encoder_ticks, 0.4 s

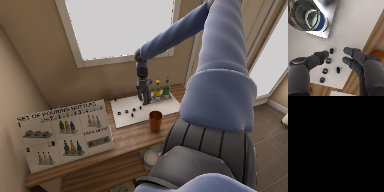R joints -15 117 -15 110 -53 14 -42, 521 -714 99, -2 0 -100, -92 38 2, 38, tips 0 -31 176, 15 30 177, -15 30 178. Torso joints 753. Base. Head -57 36. Camera 103 -83 704, 44 -67 -59, -84 -54 0
1878,3374,1878,3305,1442,2209,1566,38,0,-31,176,15,30,177,-15,30,178,753,0,0,2048,1400,2458

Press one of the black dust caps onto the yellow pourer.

1794,3344,1967,3290,1431,2175,1601,39,0,-32,176,15,31,178,-15,30,178,752,0,0,2048,1401,2458
